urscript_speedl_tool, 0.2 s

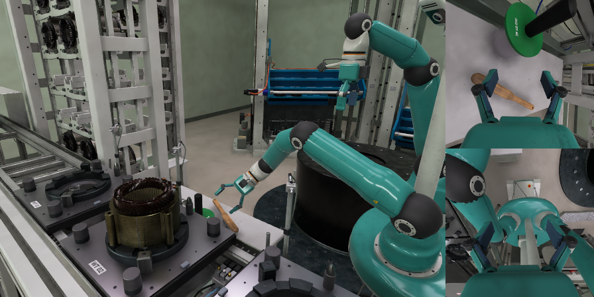R 385 160 851, 0 100 0, 66 0 75, 96. L 3 569 978, -74 65 -15, -63 -61 48, 81. Camera 1430, 0 33 95, 100 0 0

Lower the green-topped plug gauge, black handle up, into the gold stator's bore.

speedl(in_tool([0.000, 0.000, 0.000, 0.00, 0.00, 0.00]), a=5) # right
rq_move(0) # right
speedl(in_tool([0.066, 0.019, 0.000, -0.25, 0.36, 0.58]), a=5) # left
rq_move(39) # left
